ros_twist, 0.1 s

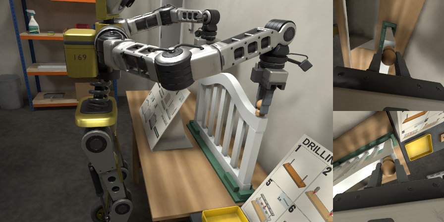R 465 -457 324, 0 0 -100, -21 -98 0, 29. L 459 -1 331, 0 0 -100, 100 0 0, 29. Base. Camera 43 -1019 588, 22 88 -41, 98 -21 5

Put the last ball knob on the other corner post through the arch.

right_twist: {linear: {x: 0.000, y: 0.000, z: 0.000}, angular: {x: 0.00, y: 0.00, z: 0.00}}
right_gripper: {position: 0.000}
left_twist: {linear: {x: 0.001, y: -0.005, z: -0.006}, angular: {x: 0.00, y: 0.00, z: 0.00}}
left_gripper: {position: 0.000}
cmd_vel: {linear: {x: 0.000, y: 0.000}, angular: {z: 0.00}}
